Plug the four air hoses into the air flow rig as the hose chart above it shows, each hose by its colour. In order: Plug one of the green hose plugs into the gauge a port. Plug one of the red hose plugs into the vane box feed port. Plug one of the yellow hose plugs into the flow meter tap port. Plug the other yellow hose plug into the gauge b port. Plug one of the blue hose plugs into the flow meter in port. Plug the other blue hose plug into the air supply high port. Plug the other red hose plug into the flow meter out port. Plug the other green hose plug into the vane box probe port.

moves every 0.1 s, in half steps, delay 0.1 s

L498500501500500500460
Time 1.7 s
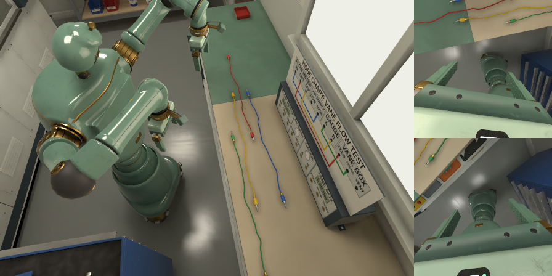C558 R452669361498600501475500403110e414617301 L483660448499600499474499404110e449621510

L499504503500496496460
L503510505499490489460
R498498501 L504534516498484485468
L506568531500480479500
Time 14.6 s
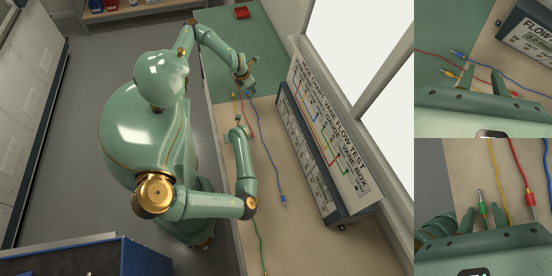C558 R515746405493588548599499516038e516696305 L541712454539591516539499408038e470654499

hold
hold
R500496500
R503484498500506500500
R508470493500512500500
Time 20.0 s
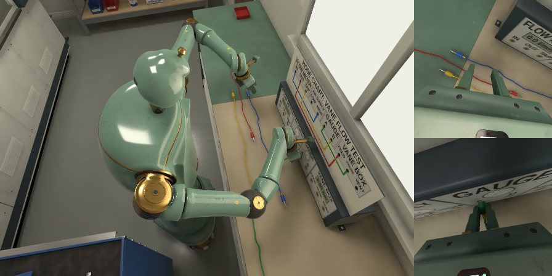C558 R584735370547588507516499401015e522685304 L541713454539591515538499408038e470654499

R490478490e505488481 L500504475499530498500
R480462477499502498500 L500506468499536498500
R468454451500508500500 L502508462499538498500
R457452428501512502500 L501508461499538498500
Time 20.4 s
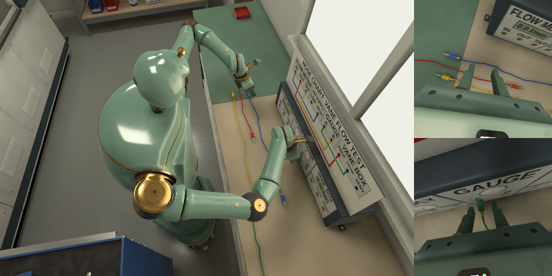C558 R582731368548588506515499401038e523684300 L541714449542590507520498402038e469655499

R453458412500516504500 L500510459499540498500
R451466406500518504500 L499510457498540497500
R451474406499518503500 L499510457498538497500
R450478404499518503500 L499510457499538498500
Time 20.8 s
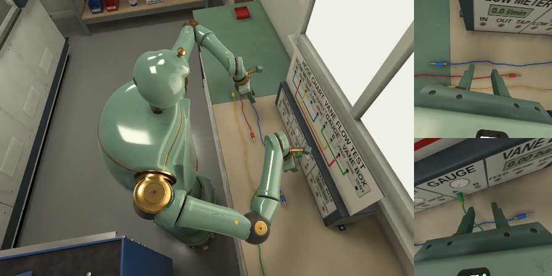C558 R571722348547588502503500400038e520681278 L541716439544590492488498401038e470655498

R449480402500518504500 L499512457499538498500
R451482401500516504500 L499512457499538498500
R451484401497516504500 L499514457499538498500
R452488403497516504500 L499514457499538498500
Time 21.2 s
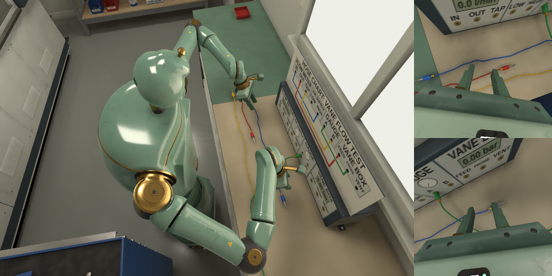C558 R560718328545589497491501400038e513677260 L541719430541589480460498408038e475655497

R452490403500516504500 L498514460498540497500
R451490401500516504500 L498514460496540497500e522492494
R451490401499518503500 L496516461497538499500e527492491
R454492402499518503500 L497516463499538498500
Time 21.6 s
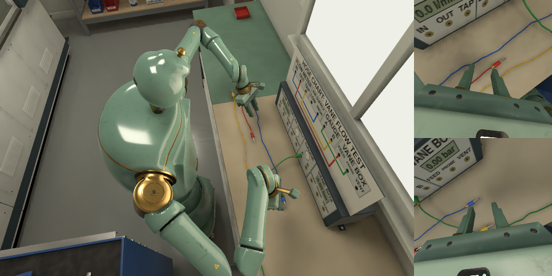C558 R550715307543590492480501402038e500672243 L540722421534588467435497424038e480654496

R452494403500520504500 L496518465499538498500
R450494404500520504500 L496518468499538498500
R456494414500520504500 L495520471499538498500
R462494425498520505500 L496522472499538498500
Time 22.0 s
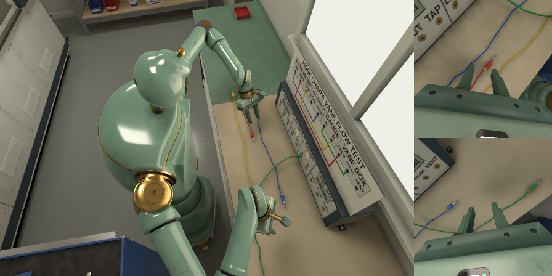C558 R540714287540591486466501406038e483667231 L539727414525588459416498445038e487655493

R472496447499516503500 L496522477499538498500
R481496462499512503500 L498522480499538498500
R489498481 L496520484499534498500
L496518489499528498500
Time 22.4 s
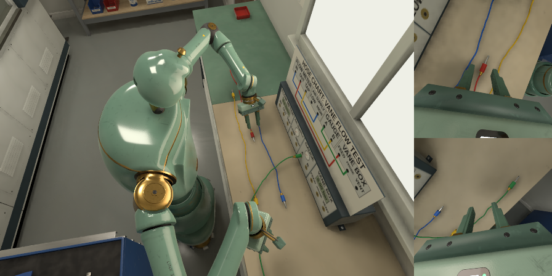C558 R534713277536591482457500410038e475664227 L539732409513587453404498471038e492657490

R500500500500500500500 L498520492499518498500
L498520497499510498500
L497516499
hold
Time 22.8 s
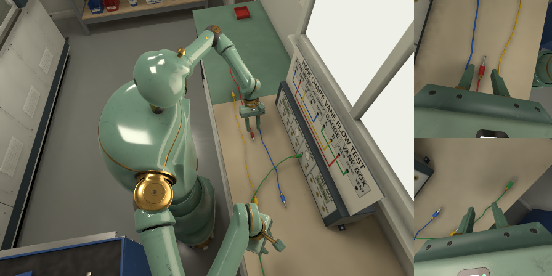C558 R534713277536592482456499410038e475664227 L538736408508587451402499482038e494658489

L500502500
hold
hold
hold
L497522502500502500500
